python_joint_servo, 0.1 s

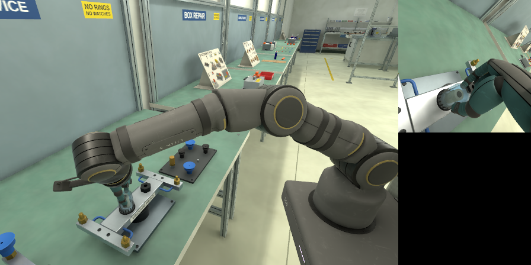R joints -11 54 19 52 128 -86 -72, 604 79 925, 0 0 -100, 23 -97 0, 20, tips 8 16 104, 13 59 105, 6 38 53. Torso joints 510. Base. Camera 374 424 1301, 12 -87 -48, -99 -13 0
arm.servo_j([-0.187, 0.948, 0.324, 0.906, 2.238, -1.500, -1.253])
arm.gripper.move(0.020)
arm.move_thumb(0.008, 0.016, 0.104)
arm.move_index(0.013, 0.059, 0.105)
arm.move_middle(0.006, 0.038, 0.053)
torso.move(0.510)
base.move(0.000, 0.000, 0.000)

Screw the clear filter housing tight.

arm.servo_j([-0.189, 0.954, 0.323, 0.896, 2.241, -1.509, -1.248])
arm.gripper.move(0.021)
arm.move_thumb(0.008, 0.015, 0.104)
arm.move_index(0.013, 0.061, 0.105)
